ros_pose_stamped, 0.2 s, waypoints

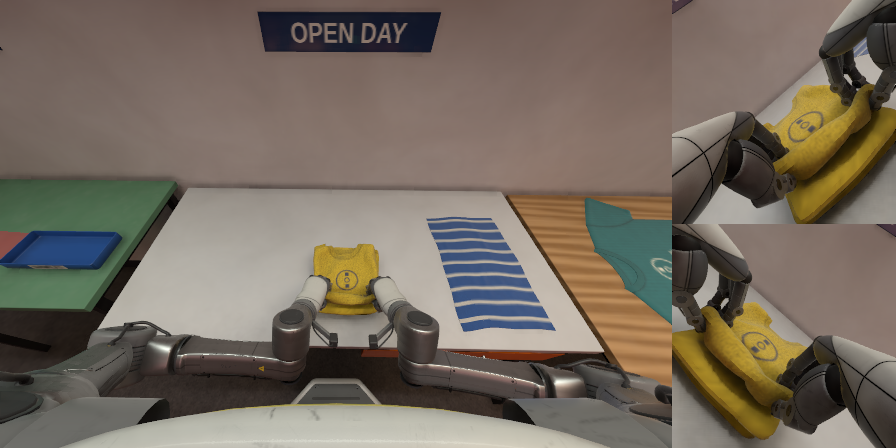R 404 -114 885, 23 6 -97, 94 23 24, 4, tips 17 41 133, 25 60 136, 6 62 135, -12 57 132. L 408 38 885, 24 -6 -97, -94 24 -24, 5, tips 18 -44 133, 25 -65 136, 7 -64 136, -11 -58 132. Base. Head 0 50. Camera 131 0 1561, 64 0 -77, 0 -100 0
right_pose: {position: {x: 0.4035, y: -0.1136, z: 0.8851}, orientation: {x: 0.613, y: 0.781, z: 0.095, w: 0.073}}
right_gripper: {position: 0.0041}
right_thumb: {thumb_x: 0.0170, thumb_y: 0.0408, thumb_z: 0.1334}
right_index: {index_x: 0.0254, index_y: 0.0604, index_z: 0.1356}
right_middle: {middle_x: 0.0065, middle_y: 0.0618, middle_z: 0.1352}
right_ring: {ring_x: -0.0116, ring_y: 0.0570, ring_z: 0.1319}
left_pose: {position: {x: 0.4077, y: 0.0377, z: 0.8854}, orientation: {x: -0.610, y: 0.783, z: -0.096, w: 0.075}}
left_gripper: {position: 0.0045}
left_thumb: {thumb_x: 0.0176, thumb_y: -0.0441, thumb_z: 0.1328}
left_index: {index_x: 0.0254, index_y: -0.0651, index_z: 0.1361}
left_middle: {middle_x: 0.0068, middle_y: -0.0645, middle_z: 0.1360}
left_ring: {ring_x: -0.0112, ring_y: -0.0583, ring_z: 0.1315}
base: {forward: 0.0000, left: 0.0000, turn_left: 0.000}
head: {pan: 0.001, tilt: 0.874}

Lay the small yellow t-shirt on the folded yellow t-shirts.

right_pose: {position: {x: 0.3997, y: -0.1146, z: 0.8854}, orientation: {x: 0.613, y: 0.780, z: 0.097, w: 0.076}}
right_gripper: {position: 0.0122}
right_thumb: {thumb_x: 0.0160, thumb_y: 0.0362, thumb_z: 0.1345}
right_index: {index_x: 0.0244, index_y: 0.0656, index_z: 0.1356}
right_middle: {middle_x: 0.0064, middle_y: 0.0641, middle_z: 0.1350}
right_ring: {ring_x: -0.0115, ring_y: 0.0646, ring_z: 0.1313}
left_pose: {position: {x: 0.4036, y: 0.0383, z: 0.8857}, orientation: {x: -0.609, y: 0.784, z: -0.096, w: 0.075}}
left_gripper: {position: 0.0130}
left_thumb: {thumb_x: 0.0155, thumb_y: -0.0348, thumb_z: 0.1338}
left_index: {index_x: 0.0244, index_y: -0.0651, index_z: 0.1351}
left_middle: {middle_x: 0.0067, middle_y: -0.0655, middle_z: 0.1350}
left_ring: {ring_x: -0.0112, ring_y: -0.0655, ring_z: 0.1316}
